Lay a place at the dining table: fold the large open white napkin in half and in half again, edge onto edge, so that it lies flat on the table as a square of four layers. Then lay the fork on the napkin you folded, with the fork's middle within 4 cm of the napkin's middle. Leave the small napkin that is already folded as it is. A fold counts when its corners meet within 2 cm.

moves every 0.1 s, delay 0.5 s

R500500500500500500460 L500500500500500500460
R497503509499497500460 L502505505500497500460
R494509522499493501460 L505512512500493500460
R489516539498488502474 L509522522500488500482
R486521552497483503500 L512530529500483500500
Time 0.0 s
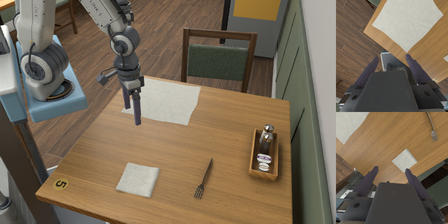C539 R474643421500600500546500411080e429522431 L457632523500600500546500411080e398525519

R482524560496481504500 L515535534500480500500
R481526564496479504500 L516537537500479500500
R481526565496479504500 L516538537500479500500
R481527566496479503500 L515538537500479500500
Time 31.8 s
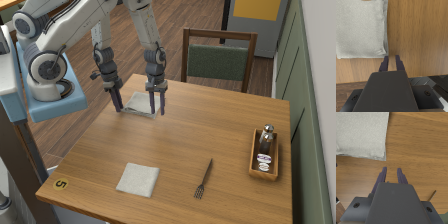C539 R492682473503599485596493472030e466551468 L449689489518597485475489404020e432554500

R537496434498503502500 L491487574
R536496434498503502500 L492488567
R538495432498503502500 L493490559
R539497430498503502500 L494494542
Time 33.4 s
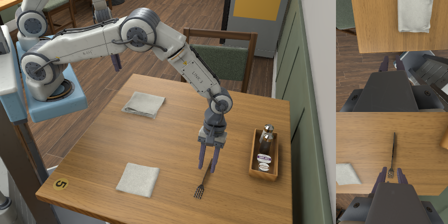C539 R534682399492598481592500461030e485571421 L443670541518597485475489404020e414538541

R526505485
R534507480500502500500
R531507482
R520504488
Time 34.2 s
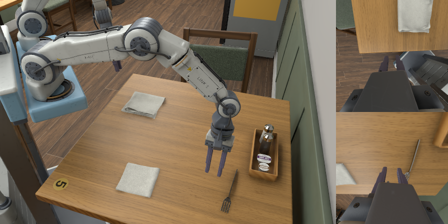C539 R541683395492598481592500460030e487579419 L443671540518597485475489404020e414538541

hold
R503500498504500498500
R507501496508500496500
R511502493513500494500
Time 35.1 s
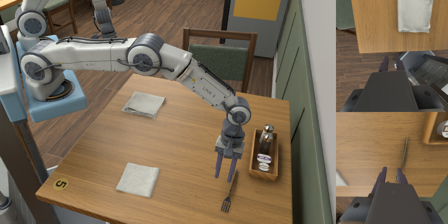C539 R548685391495599488591500459030e488587415 L443671540518597485475489404020e414538541

R506518496511500495500
R503520498
R501515500
hold
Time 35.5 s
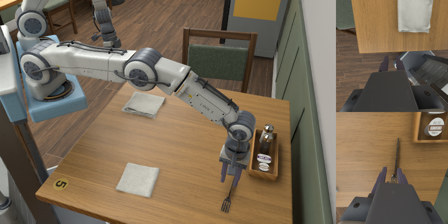C539 R552686389503600507591500459030e487592408 L443671541518597485475489404020e414538541

R500502500
hold
hold
R500500500500500499470
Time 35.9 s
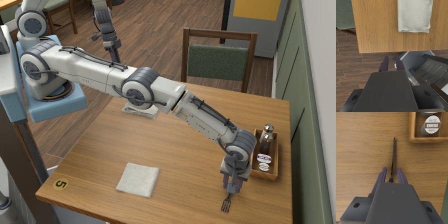C539 R554692388508598519591500460030e486604403 L443671541518597485475489404020e414538541

hold
hold
hold
R500498500
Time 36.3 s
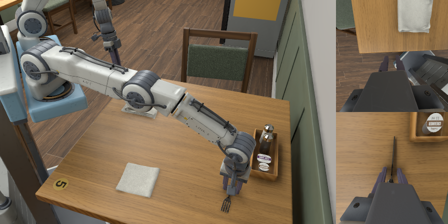C539 R554693388508598519591500459030e486606403 L443671540518597485475489404020e414538541

R499490501
R498480503
R495468508
R492463513
R492471511500500501500
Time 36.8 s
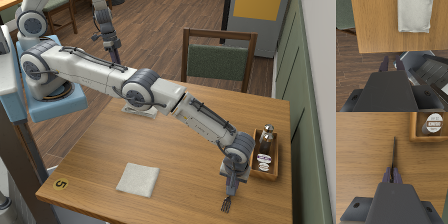C539 R554693388509598519591500459009e486605403 L443671541518597485475489404020e414538541

hold
hold
hold
hold
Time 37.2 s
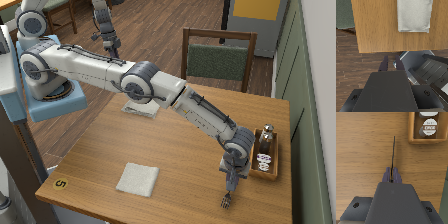C539 R553686389509598519591499459009e485592403 L443671541518597485475489404020e414538541

R492492512500496500500
R483485525500492500500
R472481541500488500500
R465484551500486500500
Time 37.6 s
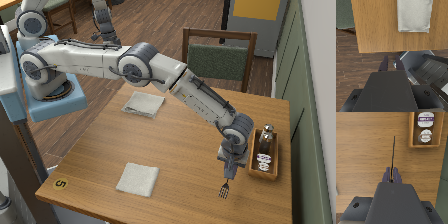C539 R552681391508598519591500459009e485587404 L443671541518597485475489404020e414538541

R460490557500485500500
R458494560500484500500
R457498561501483501500
R457499561501483501500
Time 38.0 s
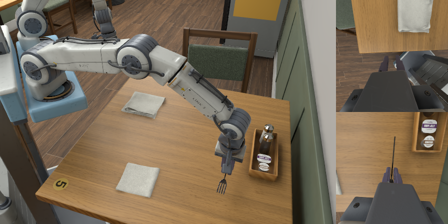C539 R547677398507598519594500466009e484577408 L443671541518597485475489404020e414538541

R457500561501483501500
R457500560500484500500
R458500560500484500500
R458500560500484500500
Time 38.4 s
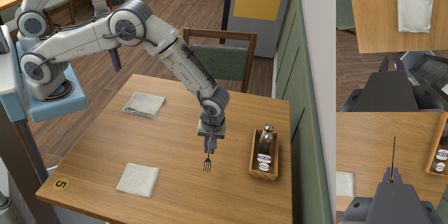C539 R535674415505598520598499482009e480564415 L443671541518597485475489404020e414538541

R458500560500483501500
R458500560500484501500
R458499560501484501500
R458499560501484500500
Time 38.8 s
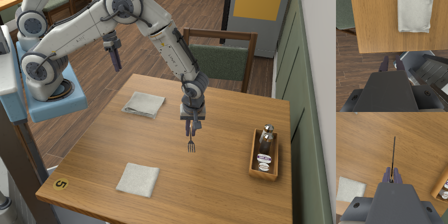C539 R519674439500598520600499504009e476553429 L443671541518597485475489404020e414538541

R459499560501484500500
R459500560500484500500
R459500560500485500500
R459501560500488500500
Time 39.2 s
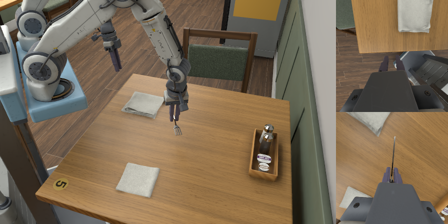C539 R504675459495598520597500523009e472548442 L443671541518597485475489404020e414538541

R460510557501492501500
R464522551
R474535536
R485541522
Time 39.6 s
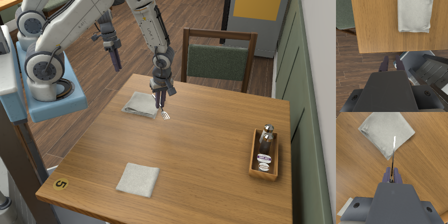C539 R492674477492598519592500539009e468546453 L443671541518597485475489404020e414538541

R494537510
R498529503
R500516501
hold
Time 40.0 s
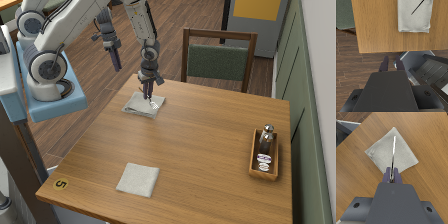C539 R478679496490598518588500547009e462547468 L443671541518597485475490404020e414538541

hold
hold
hold
R500500500500500499517
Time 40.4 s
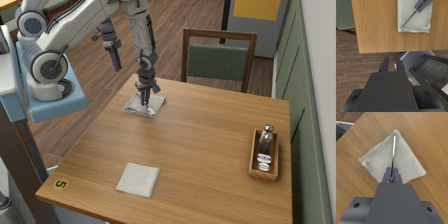C539 R475691500490598518588500547009e466557476 L443671541518597485475489404020e414538541

hold
hold
hold
R500497500
R500487500
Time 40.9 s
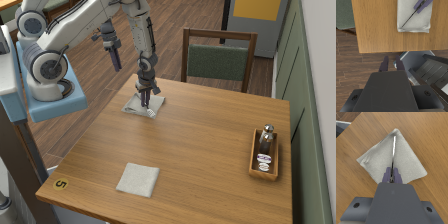C539 R476692500490598519588500547010e467559477 L443671541518597485475489404020e414538541

R500473500
R500458500
R500447499
R500441499
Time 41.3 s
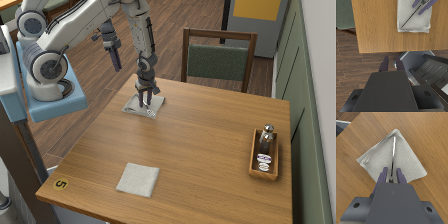C539 R476692500491598519588500547026e466559477 L443671541518597485475489404020e414538541

R500441499
R499448499
R500458499
R499474499
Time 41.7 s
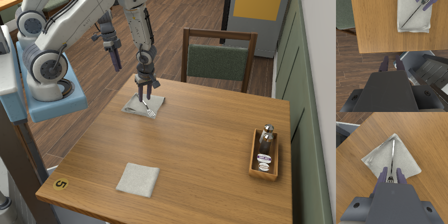C539 R476682500491598519588499547026e463553474 L443671541518597485475489404020e414538541

R500488500
hold
hold
hold
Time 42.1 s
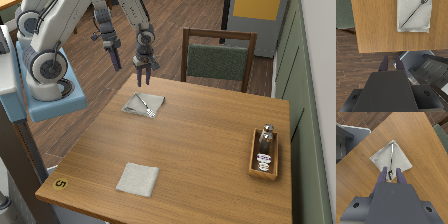C539 R476661500491598519588499547026e450537465 L443671541518597485475489404020e414538541

hold
hold
hold
hold
